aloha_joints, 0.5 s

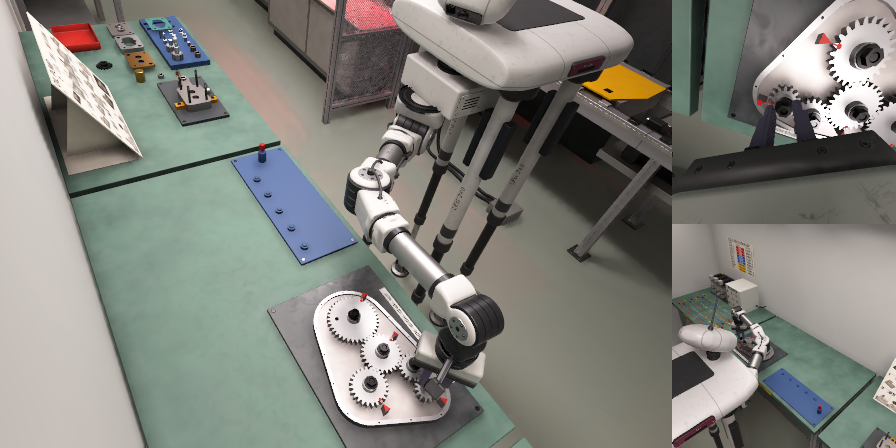R joints -27 98 -85 59 -86 98 -131, 602 544 69, 0 0 -100, 60 -80 0, 24. Torso joints 574. Base. Camera 1021 680 832, -45 -53 -72, -84 53 13
[-0.464, 1.703, -1.476, 1.032, -1.508, 1.716, -2.283, 0.22, 0.574, 0.000, 0.000, 0.000]

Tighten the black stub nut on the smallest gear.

[-0.464, 1.704, -1.479, 1.031, -1.506, 1.716, -2.201, 0.00, 0.574, 0.000, 0.000, 0.000]
